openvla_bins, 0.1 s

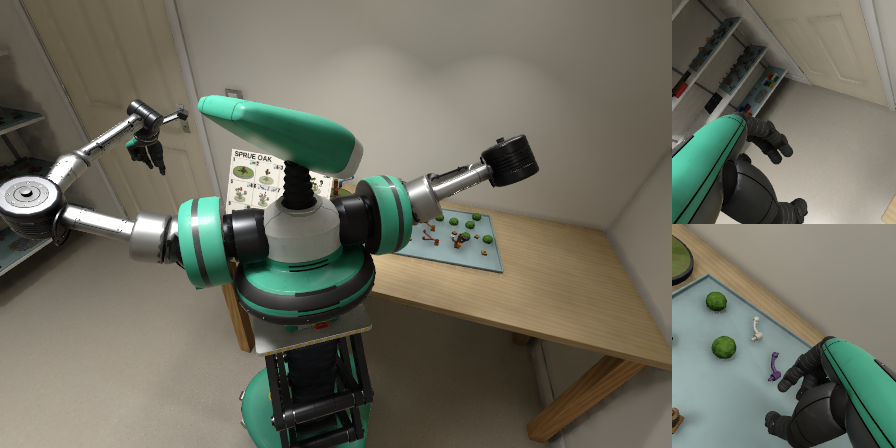R 284 -46 1230, -14 75 64, 17 -62 76, 12, tips 15 28 125, 15 67 126, 7 43 74, -10 41 66, -21 39 60. L -556 -177 983, -4 77 63, 74 44 -50, 45, tips 15 -16 124, 24 -76 125, 6 -77 125, -10 -40 66, -21 -39 59. Base. Camera 835, 3 -77 -63

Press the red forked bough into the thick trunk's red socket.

146 139 120 127 135 128 33 128 128 128 128 128 128 128 128 128 128 128 128 128 128 128 128 128 128 128 128 128 121 128 128 128 128 128 128 128 128 128 128 128 128 128 128 128 128 128 128
